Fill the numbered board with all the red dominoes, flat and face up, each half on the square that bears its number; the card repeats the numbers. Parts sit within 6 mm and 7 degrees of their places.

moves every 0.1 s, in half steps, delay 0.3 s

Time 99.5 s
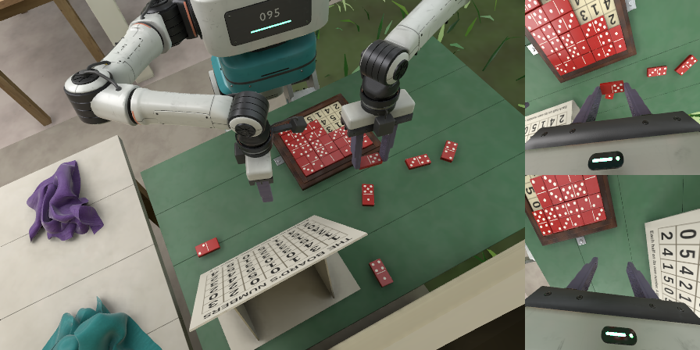C561 R480680343500600500507500400069e406614360 L538676355504599486597500526054e588599416

L418524603502486500500e451472481
L424524596502486500500e444472478
L440522574501490502500e449480481
L459518549501494502500
L477512525
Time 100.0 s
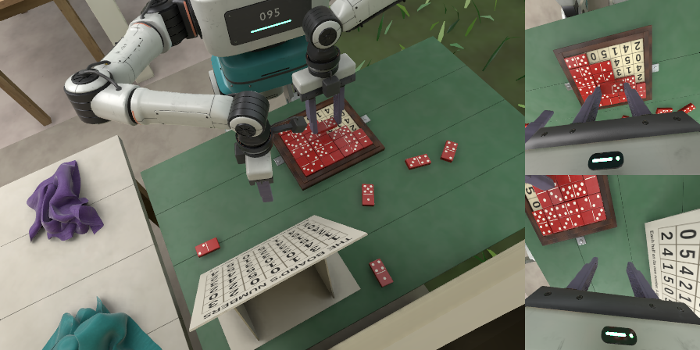C561 R480681343500600500507500400069e406613360 L515680383506599486592499538054e579590416

L492506508502498500500
hold
hold
L500500500
hold
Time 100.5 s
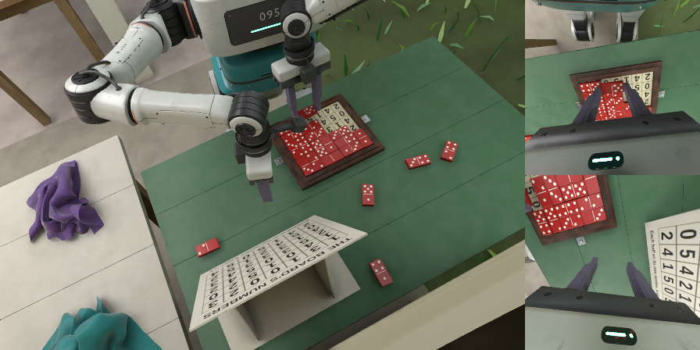C561 R480680343500600500507500400069e406613360 L506684395506599487590500544054e570586412

hold
L500508500
L500516502
L500518502
L500516500
L500514498
L499510498
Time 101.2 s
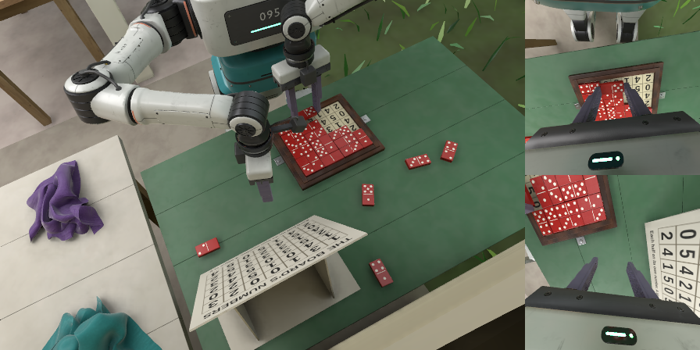C561 R480680343500600500507500400069e406613360 L506685395507599488590500544054e570587411

L497506495
hold
L499502498
L499502498500500500514
L500502500500500500507
